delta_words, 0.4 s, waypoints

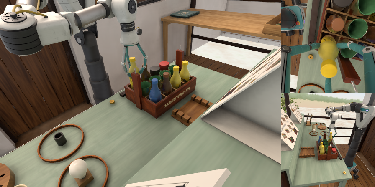R -71 404 718, 0 100 0, 44 0 -90, 47, tips 0 -29 199, 26 17 199, -26 16 199. Base. Camera 566, -6 60 80, 100 9 0

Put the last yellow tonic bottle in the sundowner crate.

R down 36 near 1 tipaway 0 close 15t500521495i471483490m529484490 B500500500
